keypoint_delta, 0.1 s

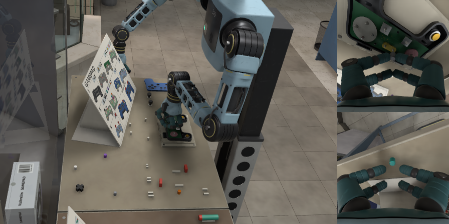R -126 1053 1687, -5 97 -24, 98 0 -21, 22, tips 19 -19 109, 19 19 109, -19 19 109, -19 -19 109. L 121 1033 1332, -9 99 -7, 61 0 -80, 6, tips 19 11 108, 19 -11 109, -19 -7 107, -19 7 107. Base. Camera 1069, 7 58 81, 99 -12 0

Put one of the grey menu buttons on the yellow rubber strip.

R500500500496500501504500499t500500500i500500500m500500500r500501501 L500503500496501506504501497t500498499i500503498m500500500r500500500
